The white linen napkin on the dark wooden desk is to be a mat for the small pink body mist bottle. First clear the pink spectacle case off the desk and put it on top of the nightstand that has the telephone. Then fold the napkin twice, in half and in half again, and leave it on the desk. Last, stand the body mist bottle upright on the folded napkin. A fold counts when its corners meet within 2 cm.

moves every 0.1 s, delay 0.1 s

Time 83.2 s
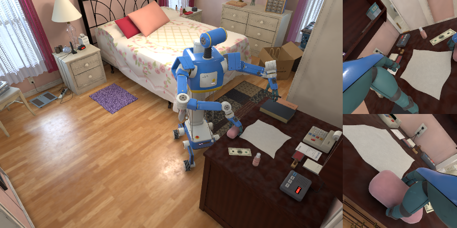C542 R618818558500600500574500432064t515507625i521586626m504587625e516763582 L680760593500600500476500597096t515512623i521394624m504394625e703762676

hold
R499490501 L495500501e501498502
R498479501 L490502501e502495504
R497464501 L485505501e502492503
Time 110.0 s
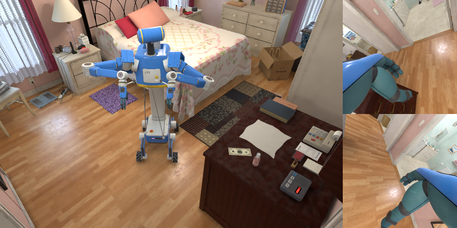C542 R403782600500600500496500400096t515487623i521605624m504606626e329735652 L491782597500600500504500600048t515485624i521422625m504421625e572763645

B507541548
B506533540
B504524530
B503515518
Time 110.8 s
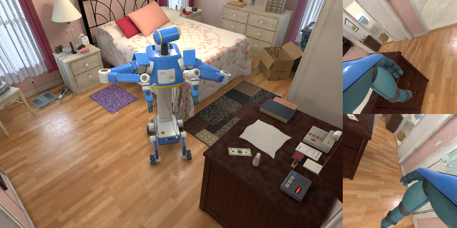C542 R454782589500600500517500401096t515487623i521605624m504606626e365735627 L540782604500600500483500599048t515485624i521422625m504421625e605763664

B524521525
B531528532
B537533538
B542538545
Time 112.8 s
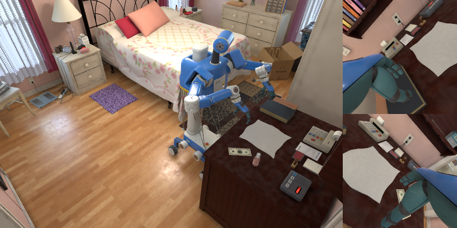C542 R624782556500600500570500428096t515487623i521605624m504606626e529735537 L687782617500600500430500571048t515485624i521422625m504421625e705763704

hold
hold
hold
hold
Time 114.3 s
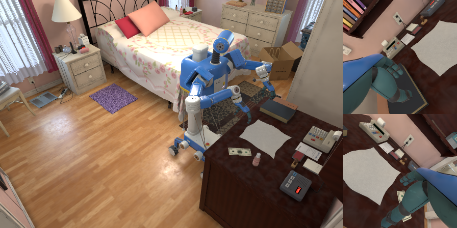C542 R625782556500600500570500429096t515487623i521605624m504606626e531735537 L687782618500600500430500571048t515485624i521422625m504421625e706763705

hold
hold
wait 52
R504502497t500505501i500497501m500498500 L500502493
R510507492t500517501i500484501m500488499 L502507484
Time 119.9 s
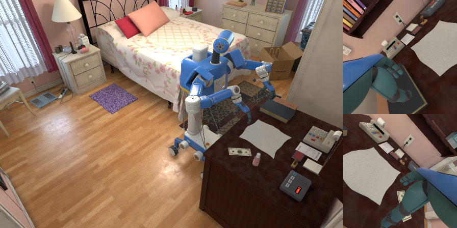C542 R625782556500600500570500429096t515487623i521605624m504606626e531735537 L687782618500600500430500571048t515485624i521422625m504421625e706763705

R518513484t500516501m500488500 L505513471
R525518478t500513500i500488500m500488500 L506517460
R530521474t500513500i500489500m500488500 L507520453
R532523472t500507500i500489500m500488500 L507521451
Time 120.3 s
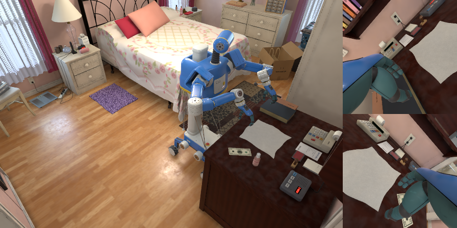C542 R632787550500600500570500429073t516504624i521590625m504594625e536739536 L689787607500600500430500571048t515485624i521422625m504421625e706766696

R532523472t500507500i500495500m500488500 L507521451
R532524473t500504500i500496500m500495500 L507522451
R530527474t500499500i500499500m500499500 L508525453
R528530476t500506500i500494500m500499500 L508528456
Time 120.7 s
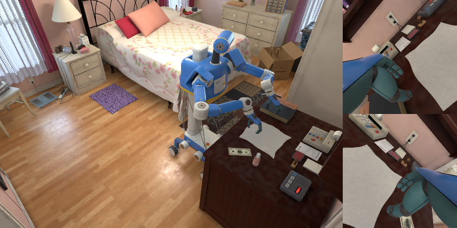C542 R645797539500600500570501429052t516513624i521581625m504580625e546747534 L692796586500600501430499571048t515485624i521422625m504421625e703771679

R523533480t500502500i500499500m500498500 L509533463
R517532485t500510499i500494499m500496499 L509535472
R510525491t500499500i500501500m500498500 L507529484
R505517496 L504521492
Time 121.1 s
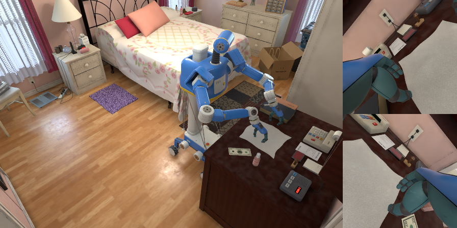C542 R655811530499600500570501429046t516517624i521577625m504579625e554754535 L695810570500600501430499571048t515485624i521422625m504421625e698776668

R502508500 L502509498
L501503501
Ri500501500
hold
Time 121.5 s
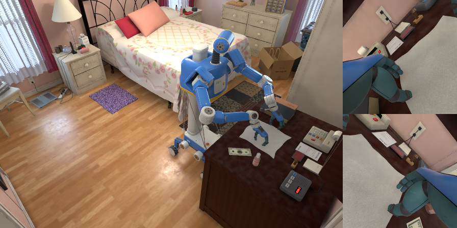C542 R657816528500600500570500429047t515515624i521578626m504578625e556757536 L697816568500600500430500571048t515485624i521422625m504421625e697778668

hold
hold
R499505501 L500505501e501498500
R499512501 L500512501e499502501
R500516501 L500515501
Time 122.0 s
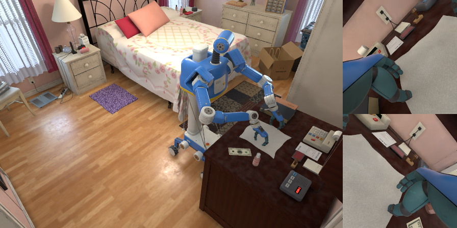C542 R656816528500600500570500429048t515515624i521578625m504578625e556757536 L697816568500600500430500571048t515485624i521422625m504421625e697778668

R500514501 L499514501
R500508501 L499508501
L499502501
hold
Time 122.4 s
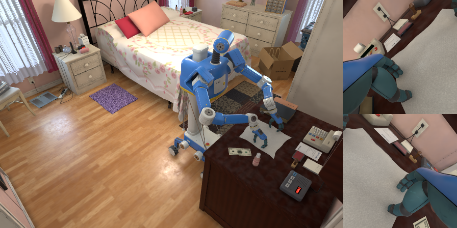C542 R657822528500600500570500429048t515515624i521578625m504578625e556760536 L697822568500600500430500571048t515485624i521422625m504421625e696780668

hold
R500501501m499501500 L500501501
Rt500501500
hold
Lm500501500
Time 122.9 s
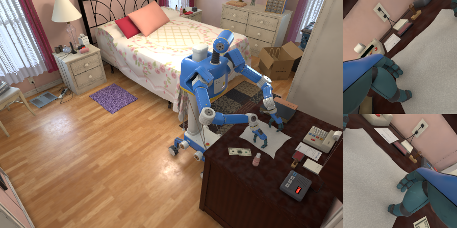C542 R656822528500600500570500429048t515515624i521579625m504578625e556760536 L697822568500600500430500571048t515485624i521422625m504421625e696780668

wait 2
Rt500505500i500495500m500495500 Lt500495500i500505500m500505500
hold
Ri500495500 Li500505500m500505500
Rt500504500i500495500m500495500 L500501500t500496500i500505500m500505500
Rt500504500i500495500m500495500 Lt500496500i500505500
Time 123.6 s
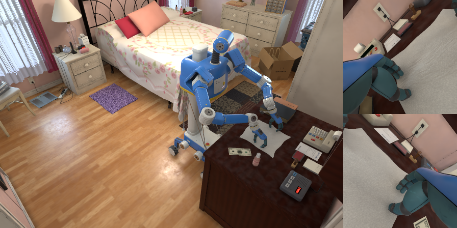C542 R656822529500600500570500429040t515518624i521574625m504574625e556760536 L697822568500600500430500571040t515481624i521426625m504427625e696780668

Rt500504500i500495500m500495500 Lt500496500i500505500m500505500
Rt500505500i500494500m500495500 Lt500495500i500505500m500505500
Rt500505500i500494500m500495500 Lt500495500i500505500
Rt500505500i500494500m500495500 Lt500495500i500505500m500505500
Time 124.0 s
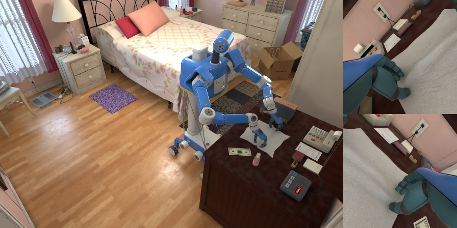C542 R656822529500600500570500429031t515521625i521567626m504567625e556760536 L697822568500600500430500571030t515478625i521432625m504433625e696780668

Rt500506500i500494500m500495500 Lt500495500i500505500m500505500
Rt500506500i500494500m500495500 Lt500494500i500505500
Rt500506500i500494500m500495500 Lt500494500i500505500m500505500
Rt500506500i500494500m500495500 Lt500494500i500506500m500505500
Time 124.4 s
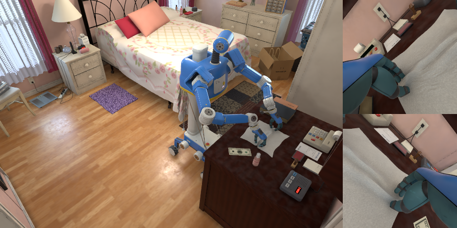C542 R656822529500600500570500429021t515525625i521561626m504562625e556760536 L697822568500600500430500571022t515474625i521437626m504438625e696780668

Rt500507500i500494500m500495500 Lt500494500i500506500m500505500
Rt500507500i500493500m500495500 Lt500493499i500506500m500505500
Rt500507499i500493499m500495500 Lt500493499i500506499m500505500
Rt500507499i500492498m500495500 Lt500493499i500507499m500505500
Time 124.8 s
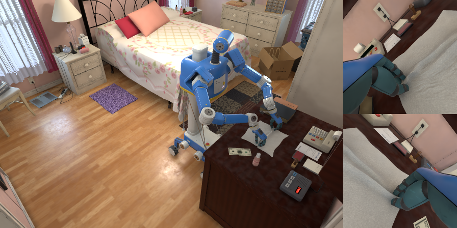C542 R656822529500600500570500429009t515531625i521554626m504556625e556760536 L697822568500600500430500571010t515469625i521443626m504443625e696780668

Rt500507500m500494500 L500502501t500495500i500506500m500505500
R499502500m500494500 Lt500495500i500505500m500505500
Rt500503499i500498499m501498499 Lt500494500i500505499m500505500
Rt501509497i499494498m501496498 Lt500495499i500503499m500502499
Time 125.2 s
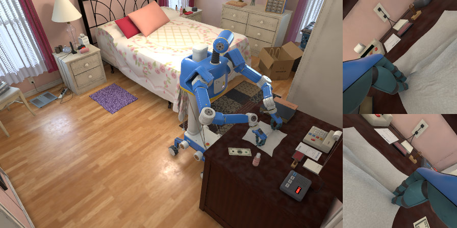C542 R657822529500600500570500429000t515535626i521550626m503551627e556760536 L697822568500600499430501571001t515465625i521449626m504449626e696780668

Rt501512496i499491497m501495497 Lt500490497i499506498m500504498
Lt501486496i499508497m500505498
Rm500495498
hold
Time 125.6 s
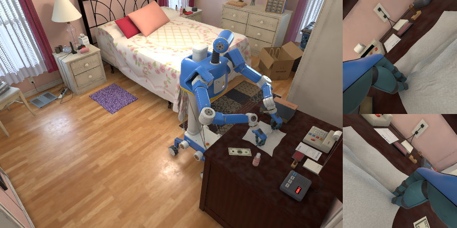C542 R656822529500600500570500429000t515535625i522549625m504551626e556760536 L697822568500600500430500571000t515464626i522450626m504450626e696780668

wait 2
Rt501506498i499500500m500502499
Rt500492500i500519503m500516501
Rt500481500i500525502m500528501
Rt500478500i500526500m500524500
Rt500484499i499525496m501520497
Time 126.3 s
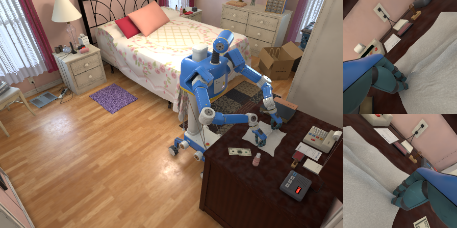C542 R657822529501600500570500429017t515529625i521558628m504564626e556760536 L697822568500600500430501571000t515464626i522450626m504450626e696780668

Rt500493499i499521495m501513497
Ri499515496
Ri500501500m500499501
Ri501495502m499495501
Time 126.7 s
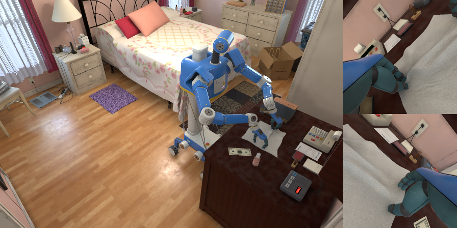C542 R656822529500600500570500429055t515515624i520585623m505585624e556760536 L697822568500600500430500571000t515464626i522450626m504450626e696780668

Ri501493503
Rt500503500i500497501m500501500
Rt500508500i500496501m500501501
Rt500509500i500496500
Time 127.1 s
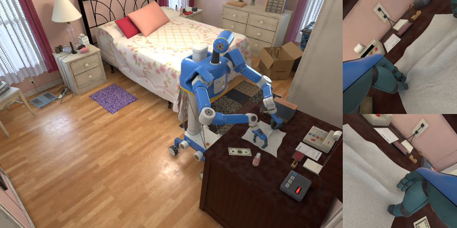C542 R656822529500600500570500429051t515515624i521581625m504581625e556760536 L697822568500600500430500571000t515464626i522450626m504450626e696780668

Rt500509499i500496500m500499500
Ri500497500m500498500
Rt500502500i500498500
hold
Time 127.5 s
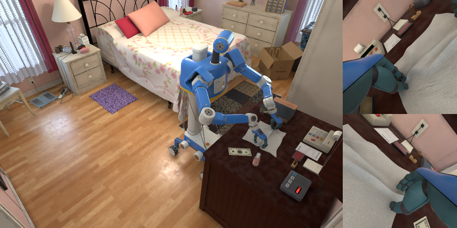C542 R656822529500600500570500429041t515523624i521577625m504582625e556760536 L697822568500600500430500571000t515464626i522450626m504450626e696780668

Rt500499501m500499500
R499499500m500499500
R500495500t500496500i500501500m500499500
R502492499500499500500t500493500m500498500
R506491496500495500500t500492500i500502500
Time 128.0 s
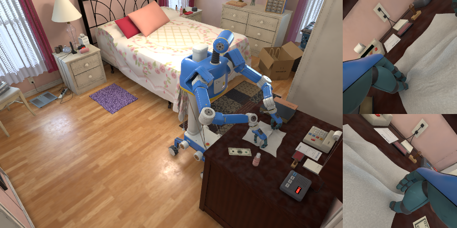C542 R656821528500600500570500429040t515522624i521576625m504579625e556760536 L697822568500600500430500571000t515464626i522450626m504450626e696780668

R508495494500493500500
R508500495
R506504497
R503506499
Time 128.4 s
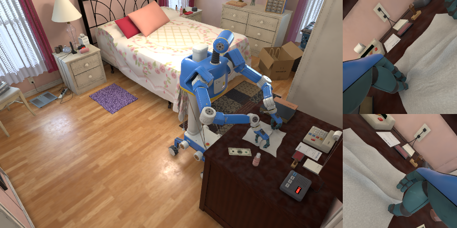C542 R659820526500600500575500434047t515516624i521578625m504578625e557759536 L697822568500600500430500571000t515464626i522450626m504450626e696780668

R501507500
hold
hold
Rt500504500i500497500m500497500
Rt500505500i500495500m500496500
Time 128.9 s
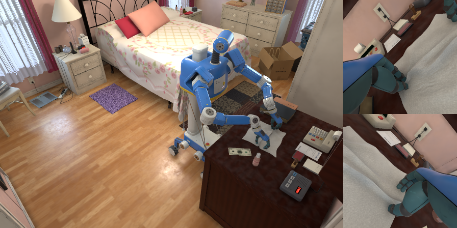C542 R660822526500600500575500433047t515515624i521578625m504578625e558760537 L697822568500600500430500571000t515464626i522450626m504450626e696780668

Rm500496500
Rt500502500i500499500m500500501
Rt501506500i500497500m500499500
Rt501508499i500496499m500498499
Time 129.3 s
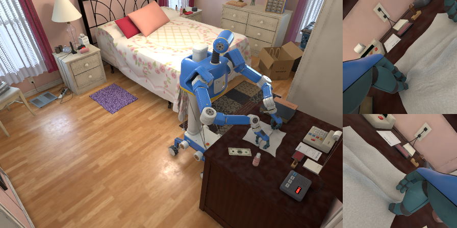C542 R660822526500600500575500433040t515519624i521574625m504574625e558760537 L697822568500600500430500571000t515464626i522450626m504450626e696780668

Rt501508499i500495499
Rt500507499i500496499m500497500
hold
Rt500502500
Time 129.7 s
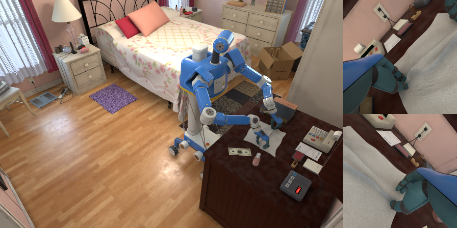C542 R660822526500600500575500433030t516526623i521569624m504572624e558760537 L697822568500600500430500571000t515464626i522450626m504450626e696780668

Rm500499500
Rt500499501i500500501
R499501501t500501500i500499500m500498500
Rt500503500i500497500m500497500
Rt500504499i500496499m500497500
Ri500497500
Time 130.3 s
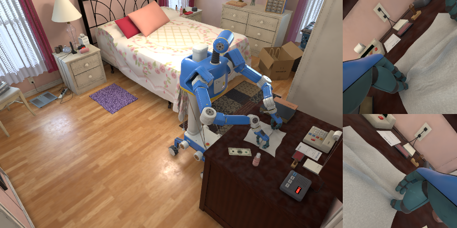C542 R660822526500600500575500434024t516529623i521567625m504569625e558760537 L697822568500600500430500571000t515464626i522450626m504450626e696780668

Rt500503500i500497500m500498500
Rt500503500m500498500
Rm500498500
Rt500503500i500498500m500497500
hold
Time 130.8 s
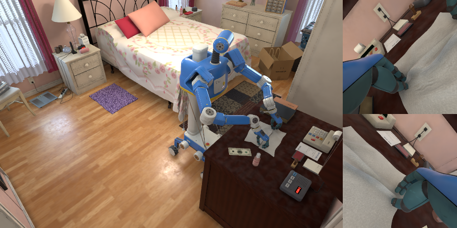C542 R660822526500600500575500434018t516532623i521563624m504567625e558760537 L697822568500600500430500571000t515464626i522450626m504450626e696780668

Rt500503500i500498500m500497500
Rt500504499i500498500m500497500
Ri500498500
Rt500504499i500498500m500498500
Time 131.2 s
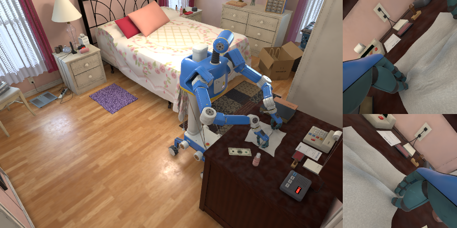C542 R660822526500600500575500434014t516534623i521561624m504564625e558760536 L697822568500600500430500571000t515464626i522450626m504450626e696780668

Rm500498500
Rt500502500i500498500
Rm500498500
Rt500502500
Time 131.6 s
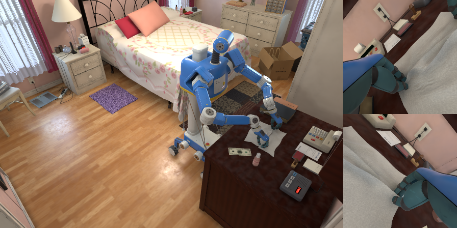C542 R660822526501600500575499434007t516537623i521558624m504562624e558760537 L697822568500600500430500571000t515464626i522450626m504450626e696780668

Ri500498500m500498500
Rt500503500m500498500
Ri500498499
Rt500503499i500497499m500498500
Rt500504499m500498500
Rt500503499
hold
Rt500504499
hold
hold
Ri500497499m500498499
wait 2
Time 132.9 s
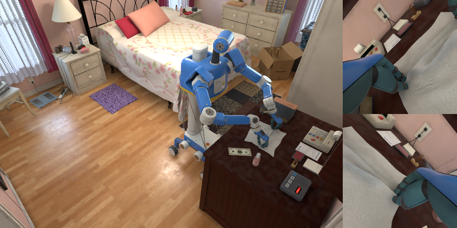C542 R660822526500600500575500434004t516538623i521557625m504558625e558760537 L697822568500600500430500571000t515464626i522450626m504450626e696780668

Rm500499500
Rt501507497i499494498m500498499
Rt501511496i499492497m500497499
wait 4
R499496500 L500497501
R498490501500502500500 L501491501
R497481502500504500500 L501482500
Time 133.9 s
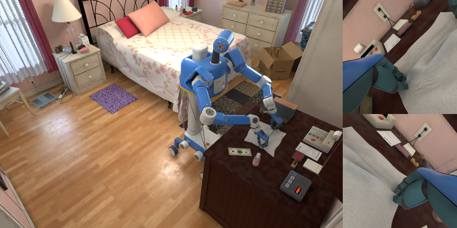C542 R659822526500600500575500433000t516541622i521555624m504556624e558760536 L697822568500600500430500571000t515464626i522450626m504450626e696780668

R496475503500504500500 L500476500
R496477504500504500500m500497499 L500477500
R496484503 L500484501
R498492502 L500492501
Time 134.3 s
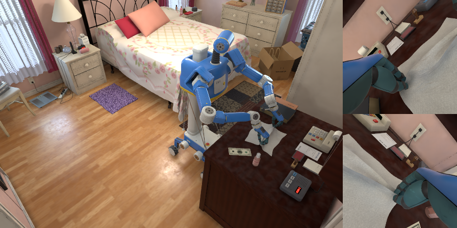C542 R658814527500600500571500430000t516541622i521555624m504556624e557756536 L697814568500600500430500571000t516464626i522450626m504450626e697777667

hold
Lt500487496
Ri500493498
hold
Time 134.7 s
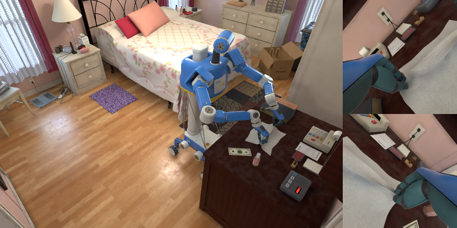C542 R658813527500600500570500429000t516541622i521555624m504556624e556755535 L697813568500600500430500571000t516464626i522450626m504450626e697776667

R499494501t501510497 L500495501
R499488502 L500488500
R499478502m500497499 L501477499
R499468502t501511496i499493497 L502467498
R500460500m500496499 L504461497e505479491
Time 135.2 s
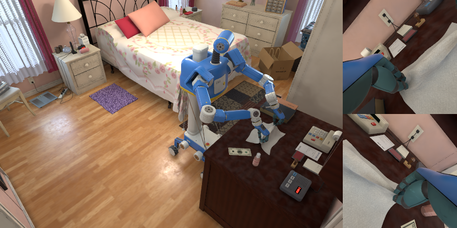C542 R658809527500600500571500429000t516541623i521554624m504556624e556753535 L697808567500600500430500571000t516464626i522450626m504450626e698775666

R501457499i499492497 L505458497
R503458497 L505458496
R505460496500501500500 L505459495
R505465496t501511496 L505465495
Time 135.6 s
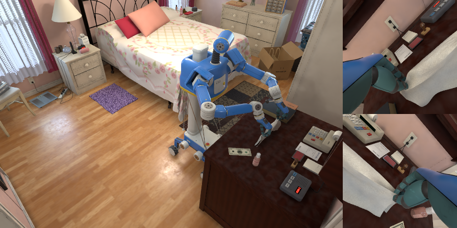C542 R658792527500600500571500429000t516541623i521554624m504555624e556745535 L699792566500600500430500571000t516464626i522450626m504450626e700766663

R504474497 L504475497
R502484499 L502485499
L500492500
hold
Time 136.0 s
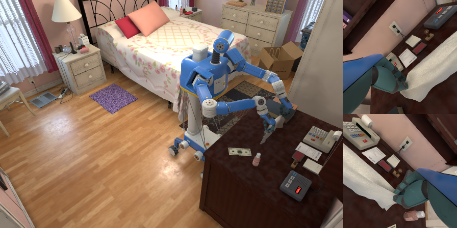C542 R660782525500600500570500429000t516541623i521554624m504555624e559741535 L701782564500600500430500571000t516464626i522450626m504450626e700760659

hold
hold
L500499501
hold
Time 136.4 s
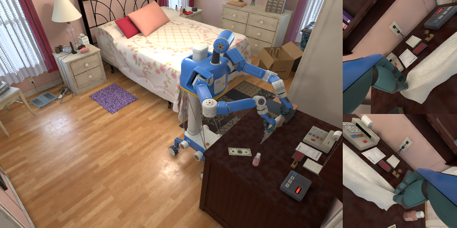C542 R660781525500600500570500429000t516541623i521554624m504555624e559741535 L701781564500600500430500571000t516464626i522450626m504450626e700760659

R500499501
hold
hold
hold
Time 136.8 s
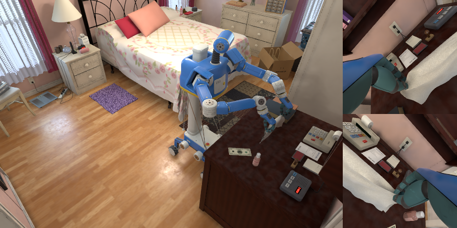C542 R660781525500600500570500429000t516541623i521554624m504555624e559741535 L701781563500600500430500571000t516464626i522450626m504450626e700760659

hold
hold
hold
hold
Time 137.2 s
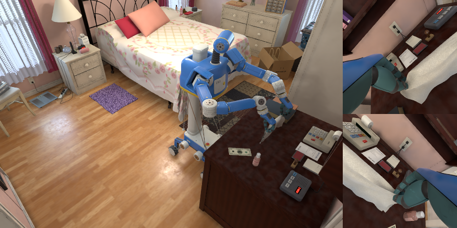C542 R660781525500600500570500429000t516541623i521554624m504555624e559741535 L701781563500600500430500571000t516464626i522450626m504450626e700760659

hold
hold
hold
hold
R497507504 L497507504
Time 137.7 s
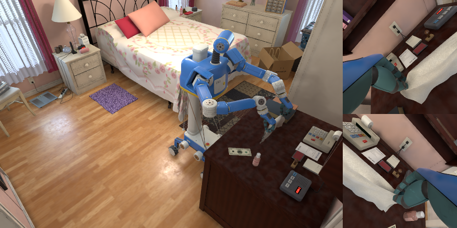C542 R660781525500600500570500429000t516541623i521554624m504555624e559741535 L701781563500600500430500571000t516464626i522450626m504450626e700760659

R494516507 L494516507
R487525514 L487525514
R481528520 L481528520
R475527526 L475527526e502518520
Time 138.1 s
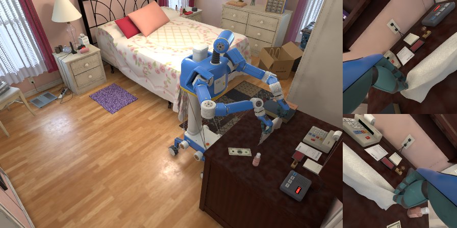C542 R657789528500600500570500429000t516541623i521554624m504555624e556743534 L698789567500600500430500571000t516464626i522450626m504450626e700764662

R471524529 L472524530
R470523530t501511496 L471523530
R471525530 L472526530
R474528528 L473528528
